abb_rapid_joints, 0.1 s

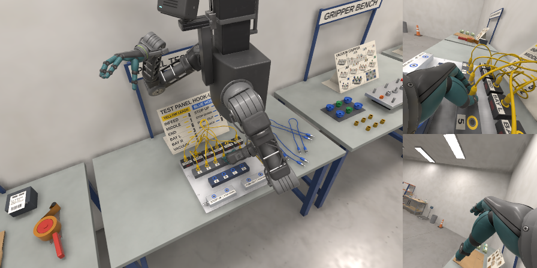R joints 59 12 -35 133 27 -82 47, 439 58 697, 47 60 -65, 63 28 72, 96, tips 15 -12 123, 21 106 124, 4 106 125, -13 107 122. L joints -20 32 -92 100 -85 -72 163, 38 -13 60, 33 -66 -67, -91 -42 -3, 7, tips 20 -31 124, 16 -62 126, 7 -45 63, -10 -43 56. Torso joints 526. Base. Camera 331 868 1109, -14 -72 -68, -96 27 -9
T_ROB_R: MoveAbsJ [58.8,12.0,-34.7,133.3,27.3,-81.7,47.2], vmax, fine, tool0;
T_ROB_R: g_MoveTo 96.0;
T_ROB_R: Set_thumb [15.0,-12.0,123.1];
T_ROB_R: Set_index [21.1,105.7,124.2];
T_ROB_R: Set_middle [4.0,106.2,125.3];
T_ROB_R: Set_ring [-12.5,106.7,121.6];
T_ROB_L: MoveAbsJ [-19.9,32.1,-91.7,99.7,-84.8,-72.1,163.1], vmax, fine, tool0;
T_ROB_L: g_MoveTo 7.0;
T_ROB_L: Set_thumb [20.2,-31.4,123.9];
T_ROB_L: Set_index [15.7,-62.1,125.6];
T_ROB_L: Set_middle [6.6,-44.8,63.1];
T_ROB_L: Set_ring [-10.2,-43.1,55.9];
Set_torso [526.4];
Set_base [0.0,0.0,0.0];

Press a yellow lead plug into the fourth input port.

T_ROB_L: g_MoveTo 14.8;
T_ROB_L: Set_thumb [16.9,-25.2,123.9];
T_ROB_L: Set_index [14.7,-68.2,124.7];
T_ROB_L: Set_middle [6.6,-43.1,69.4];
T_ROB_L: Set_ring [-10.2,-41.9,61.3];
